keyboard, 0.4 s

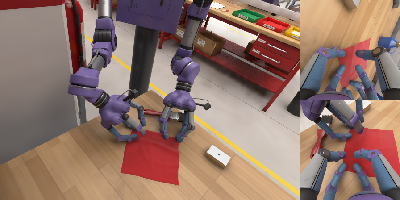R 45 577 482, 73 68 -1, -49 51 -71, 37, tips 0 -29 179, 29 0 179, 0 28 179, -28 0 179. L 181 574 466, -12 72 -69, 61 -49 -62, 51, tips 0 36 179, 35 2 179, -1 -35 178, -37 0 179. Camera 1506, 11 65 75, 99 -16 0

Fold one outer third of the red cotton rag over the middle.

R> a3 f3 s3 x16 thumb 0 5 0 index -4 0 -1 middle 3 -10 -2 ring 9 -4 -2 L> a2 f4 w3 x15 thumb 0 -5 0 index -10 3 -2 middle -3 9 -2 ring 5 0 0
